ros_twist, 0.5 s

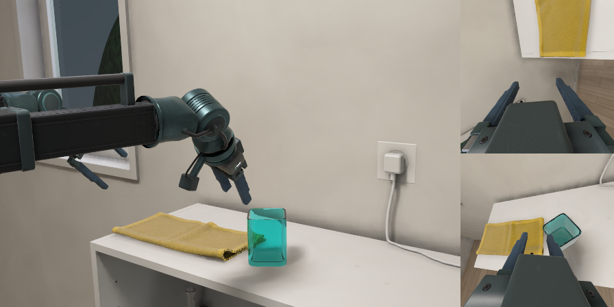R 718 372 1092, 27 65 -71, 66 -66 -35, 41. L 456 644 1093, 51 49 -71, -50 -50 -71, 80. Camera 606 -622 1362, 10 98 -19, 99 -11 -3

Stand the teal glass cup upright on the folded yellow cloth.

right_twist: {linear: {x: 0.025, y: -0.006, z: -0.009}, angular: {x: -0.18, y: -0.35, z: 0.61}}
right_gripper: {position: 0.041}
left_twist: {linear: {x: 0.000, y: 0.000, z: 0.000}, angular: {x: 0.00, y: 0.00, z: 0.00}}
left_gripper: {position: 0.080}
